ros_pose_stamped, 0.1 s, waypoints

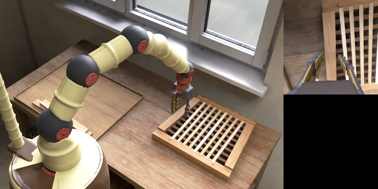R 676 -171 67, -1 0 -100, -13 -99 0, 57. Base. Camera -485 -761 1388, 59 43 -68, 58 -81 0
pose: {position: {x: 0.6761, y: -0.1713, z: 0.0673}, orientation: {x: -0.998, y: 0.066, z: 0.003, w: 0.000}}
gripper: {position: 0.0570}
base: {forward: 0.0000, left: 0.0000, turn_left: 0.000}

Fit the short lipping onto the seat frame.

pose: {position: {x: 0.6734, y: -0.1670, z: 0.0913}, orientation: {x: -0.998, y: 0.059, z: 0.000, w: 0.000}}
base: {forward: -0.0002, left: 0.0005, turn_left: 0.001}
